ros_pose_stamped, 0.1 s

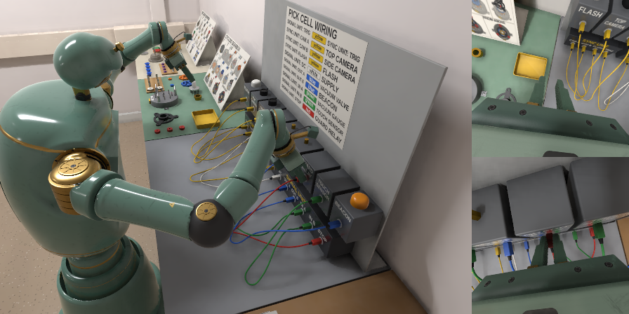R 652 -232 176, 50 0 -87, 0 -100 0, 12. L 455 383 256, 50 0 -87, 0 -100 0, 22. Camera 280 -844 742, 23 78 -58, 96 -29 0
right_pose: {position: {x: 0.6520, y: -0.2319, z: 0.1764}, orientation: {x: -0.967, y: 0.000, z: -0.257, w: 0.001}}
right_gripper: {position: 0.0117}
left_pose: {position: {x: 0.4552, y: 0.3825, z: 0.2559}, orientation: {x: -0.966, y: 0.001, z: -0.258, w: 0.000}}
left_gripper: {position: 0.0217}

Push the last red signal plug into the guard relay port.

right_pose: {position: {x: 0.6503, y: -0.2325, z: 0.1768}, orientation: {x: -0.967, y: 0.000, z: -0.256, w: 0.001}}
right_gripper: {position: 0.0267}
left_pose: {position: {x: 0.4546, y: 0.3823, z: 0.2560}, orientation: {x: -0.966, y: 0.001, z: -0.258, w: 0.000}}
